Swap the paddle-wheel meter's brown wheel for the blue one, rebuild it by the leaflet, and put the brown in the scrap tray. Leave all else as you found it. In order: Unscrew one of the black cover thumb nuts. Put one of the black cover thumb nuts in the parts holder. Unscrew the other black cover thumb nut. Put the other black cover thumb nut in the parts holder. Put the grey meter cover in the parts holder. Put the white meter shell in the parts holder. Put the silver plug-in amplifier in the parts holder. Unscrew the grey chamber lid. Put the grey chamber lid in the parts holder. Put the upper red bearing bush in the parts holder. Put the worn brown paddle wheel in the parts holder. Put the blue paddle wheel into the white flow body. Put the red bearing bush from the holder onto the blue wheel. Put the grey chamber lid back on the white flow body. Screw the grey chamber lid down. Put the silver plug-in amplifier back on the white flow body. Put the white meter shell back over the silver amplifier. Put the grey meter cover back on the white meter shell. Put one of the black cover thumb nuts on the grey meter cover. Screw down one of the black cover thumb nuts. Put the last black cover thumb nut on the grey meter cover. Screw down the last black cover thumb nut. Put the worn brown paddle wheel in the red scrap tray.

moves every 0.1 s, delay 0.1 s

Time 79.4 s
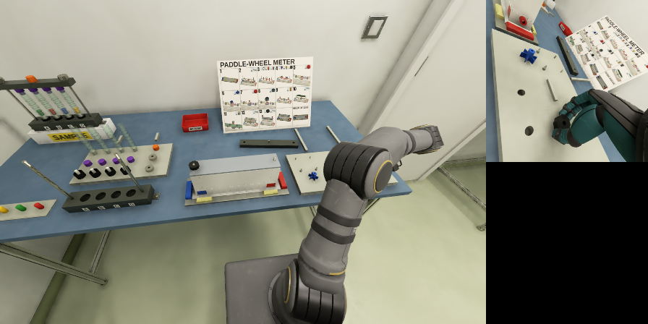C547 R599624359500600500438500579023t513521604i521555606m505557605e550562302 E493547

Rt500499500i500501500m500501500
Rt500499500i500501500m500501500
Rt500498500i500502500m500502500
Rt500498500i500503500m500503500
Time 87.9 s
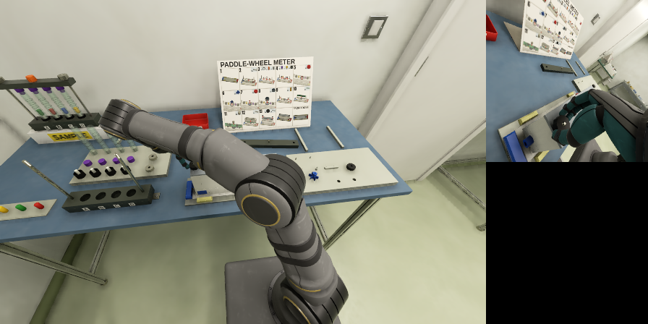C547 R464598339500600500590500544023t513520604i520554605m505557605e510557288 E493547

Rt501513497i499492498m500494498
Rm500493498
Rt501513497
hold
Rm500494498
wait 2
R501499500500489500500
R501499500500476500500
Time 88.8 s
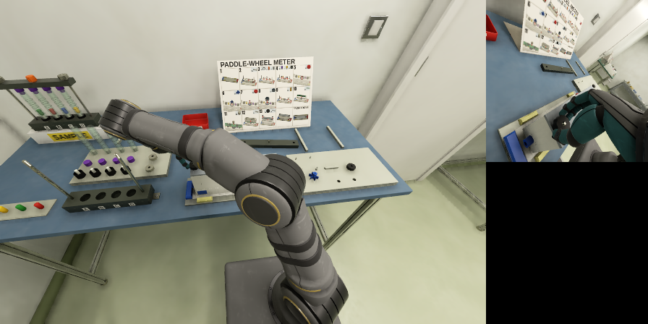C547 R464598339500600500589500546022t513520604i520554605m505557605e511557288 E493547

R501499500500457501500
R501499501500444501500
R501499500500435500500t500515496
R501499500500432500500
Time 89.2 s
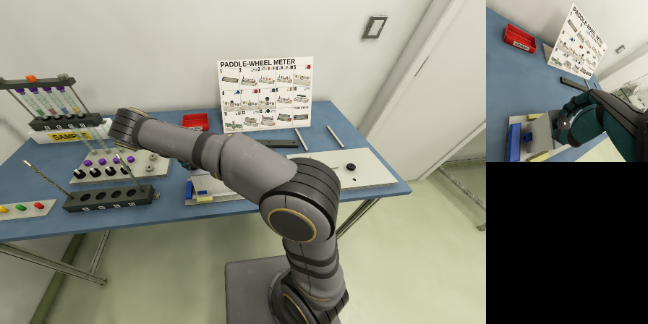C547 R464598339500600500549500587022t513520605i520554605m505556605e522550277 E493547

R501499500500431500500t500517496i498492498m500493498
R502499501500431501500t500518494i498491497m500492497
R502499501500432501500t500519494i498490497
R502499502500435501500
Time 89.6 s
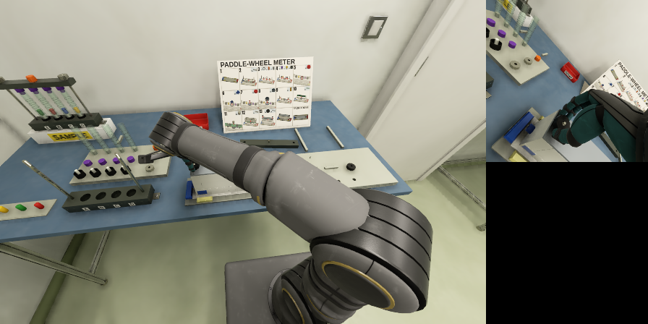C547 R463598339501600499461501592022t514521604i520555605m506557605e533547263 E493547

R502499502500436501500
R502499503500437501500
R502500503500435501500
R502500503500434501500
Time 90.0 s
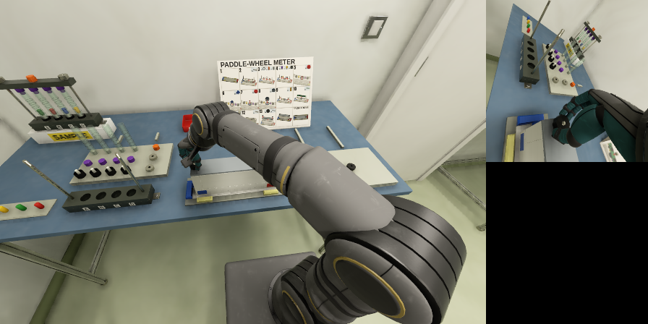C547 R464598339502600500413501550022t514521604i520555605m506557605e534547266 E493547

R502500503499431501500t498518495
R501499503499430501500
R501500503499430501500
R501500503499430501500
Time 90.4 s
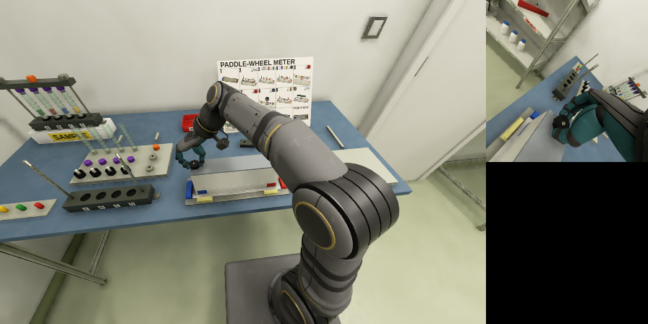C547 R464598339501600501404501472022t514521604i520555605m506556605e526550281 E493547

R501500502499437501500
R501500502499449500500t498518495i499490497
R500500502499473500500t499509498i500495499m500496499
R500500502499500500500t500499500i499500500m500499500
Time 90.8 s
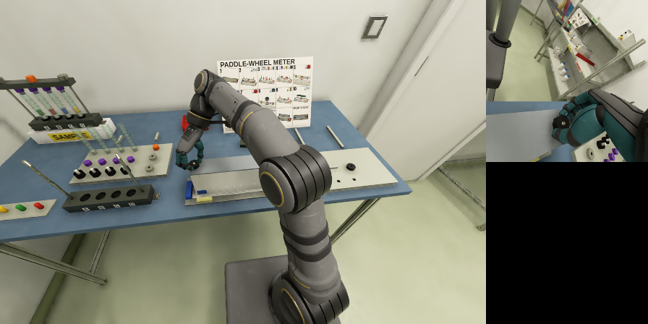C547 R464598339500600501440500420023t514520605i521555606m506557605e518557295 E493547

R500500502499528500500t500499500i499501500m500501500
R500500501500550500500t500498500i499502500m500502500
R501500501500563499500t499498500i500502500m500502500
R501499501500568500500t500497500i500502500m500503500
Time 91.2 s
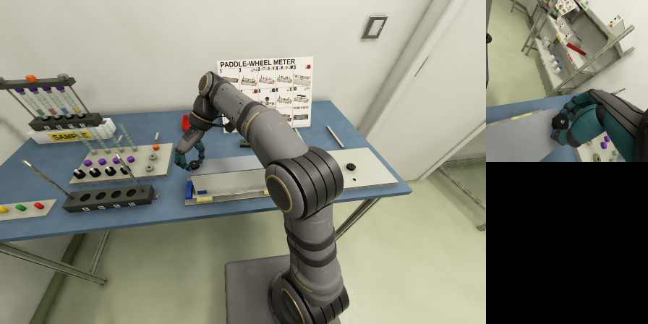C547 R464598339500600501411501455028t514518605i520558606m506559605e524552285 E493547

R502499501499569500500t499495500i500507499m500505500
R501499500500570501500t499497500i500506499
R501499500500569501500i500504500m499503500
R500499500501566501500i500501500
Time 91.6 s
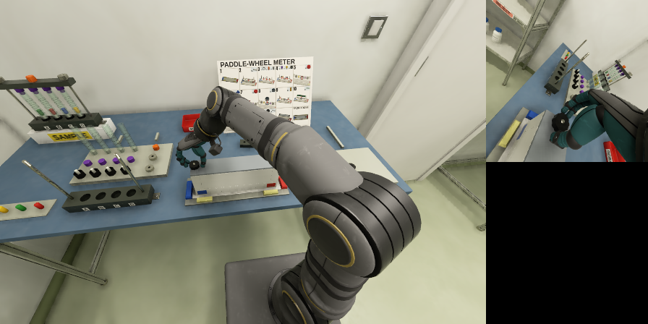C547 R464598339501600499406501535036t513515605i520564605m506563605e533547268 E493547

R500499500501564501500
R500499501501563500500
R500498501501564500500
R500498501501566500500
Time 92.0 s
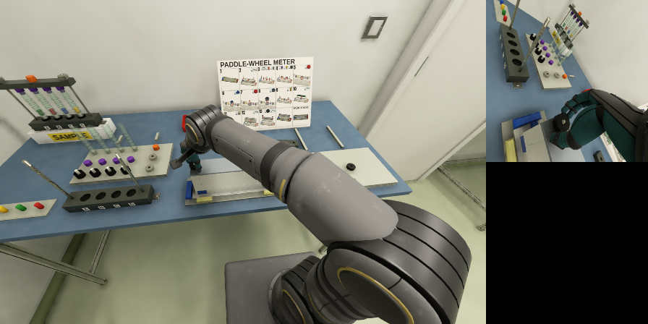C547 R464598339500600499454501589037t513514605i520564605m505564605e534547262 E493547

R500498502501569500500
R500498502501570500500
R500499503501571500500
R500499502501571499500
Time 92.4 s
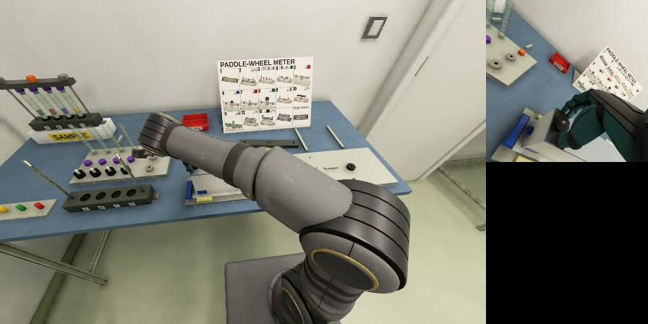C547 R464598339499600499542501591037t513514605i520564605m505564605e526548273 E493547

R501500501501567499500t500505500i500496500m500497500
R501500501500557498500t500506500i500495500m500495500
R502500500500539499500i500495500
R501500500500511499500t500505500i500495500m500495500
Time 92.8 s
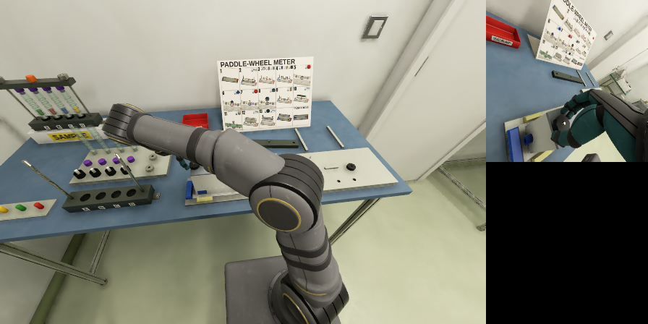C547 R464598339499600500587500550027t513519605i520559605m505559605e513555287 E493547

R502500500500484499500t500499500i500495500m500495500
R502499500500458500500t500499500i500495500m501500500
R501499500499442500500i500495500m500501500
R501499500500433500500t500504500i500499500m500499500
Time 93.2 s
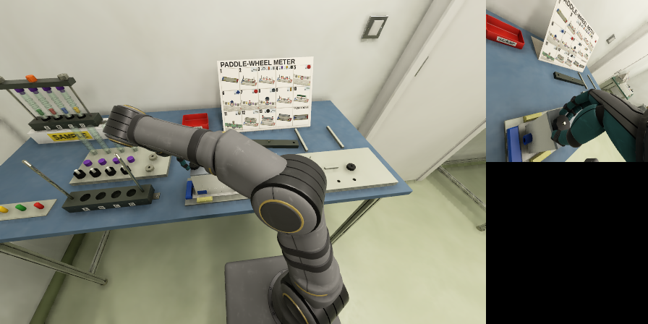C547 R464598339500600500562500578026t513518605i520556606m506558605e519551281 E493547

R501499500500431500500t501512498i499497499m500494499
R501499500500431500500t501519495i498493497m500491497
R501499500500431501500t501520494i498491497m500491497
R501499501500433501500t500520494i499489497m499490496
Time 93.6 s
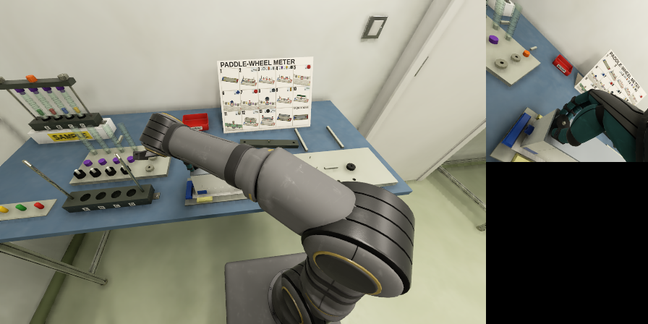C547 R464598339501600499486501599022t514521605i520556605m505557605e531547265 E493547

R502498501500435501500
R502499502500437501500t499519494
R501499502500437501500
R501499502500435502500
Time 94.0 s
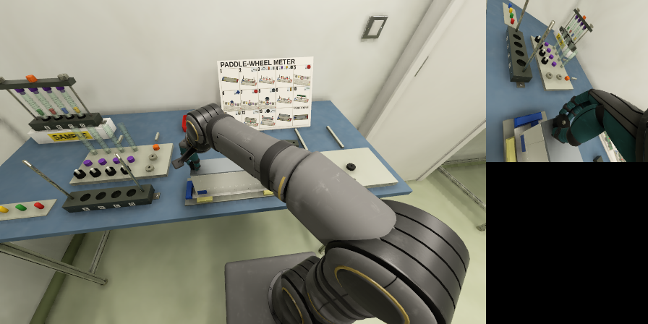C547 R464598339501600500422501563022t514522604i521556605m504557605e534547264 E493547

R501499502500432501500
R501499503499430501500
R500499503499430501500
R500499502499430501500
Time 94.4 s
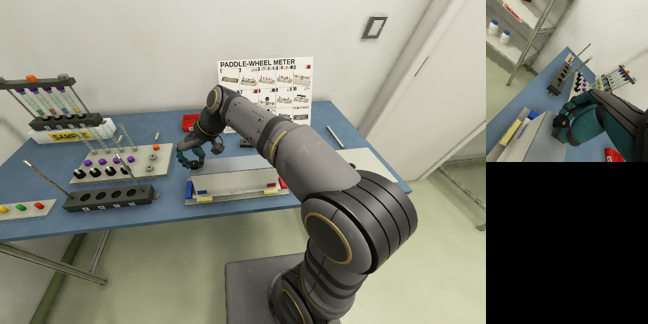C547 R464598339501600500401501488022t514522605i521555605m504556605e528549277 E493547

R500499502499431501500
R500499502499439501500e470526549
R500499502499451501500
R500500501499469500500t498519494m501491497
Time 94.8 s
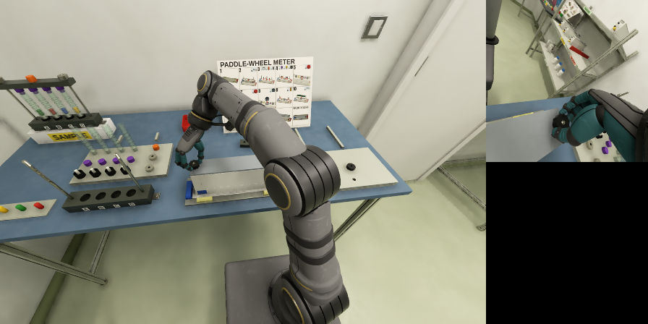C547 R464598339500600501434500425022t514522605i521556606m504556605e519556294 E493547

hold
hold
hold
R501500501500500500500
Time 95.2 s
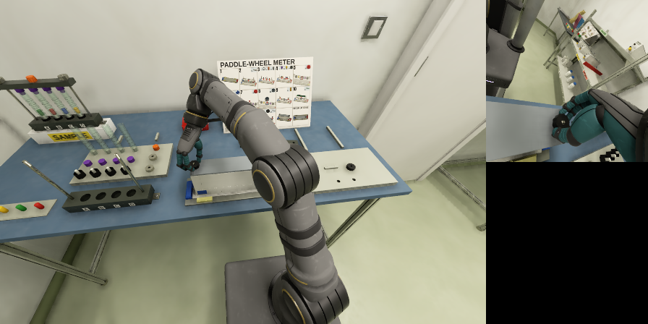C547 R464598339500600500445500417022t514522605i521556606m506557605e517559297 E493547

hold
hold
hold
R500499501500502500500t498517495
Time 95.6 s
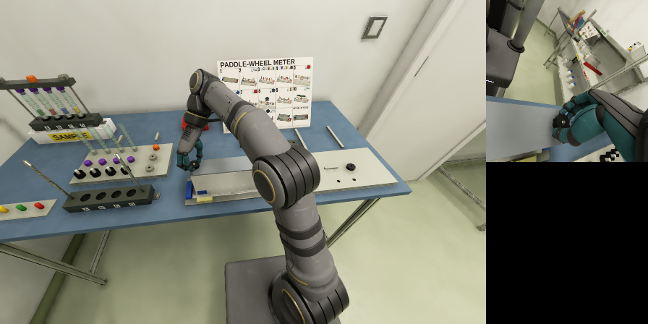C547 R464598339500600500445500417022t514522605i521556606m506557605e517559296 E493547

R500499501500511500500t499509498i499495499m500495499
R500499502500523500500t501500500i500501500m500500501
R500499502499541500500t500499500m500501500
R500499502499556500500t500498500i500502500m500502500
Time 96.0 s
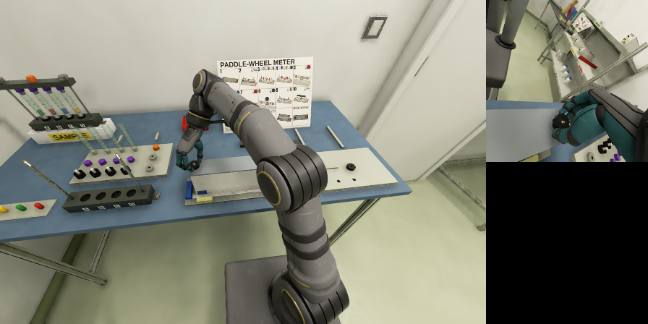C547 R464598339500600501428500431025t514520605i522558606m506558606e520555292 E493547

R501499501499566500500t500498500i500502500m500502499
R501499500500569500500t500497500i500502500m500503500
R501499500500569500500t500495500i499506500m500505500
R501499500500569500500t499496500m500504500
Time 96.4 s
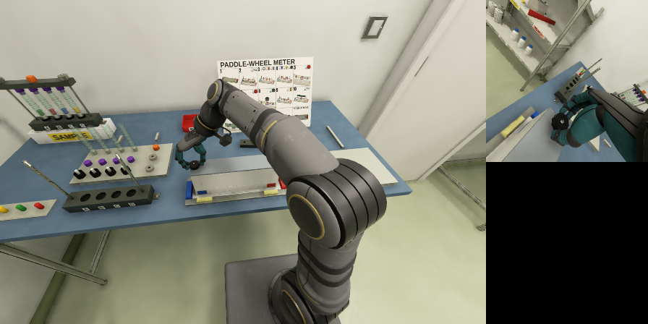C547 R464598339501600499401501513033t513516605i521562606m506562606e529548274 E493547

R501499500500567500500i498503500
R500499500501565500500
R499499500501564500500
R499499500501563500500
